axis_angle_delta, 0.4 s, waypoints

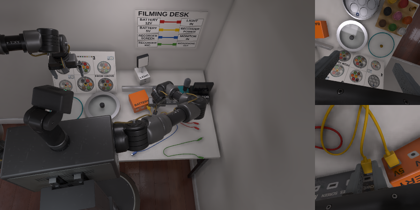R 456 -447 50, 21 -2 -98, 13 99 1, 19. L 457 10 474, 0 0 -100, 0 100 0, 110. Base. Camera -264 -221 1381, 47 -16 -87, -18 -98 8

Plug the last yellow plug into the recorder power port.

right position: 0.6 -0.8 0.1; rotation: 0.09 0.08 0.99 0.6; gripper: 1.0
left position: 0.0 0.0 0.0
base: 0.0 0.0 0.0
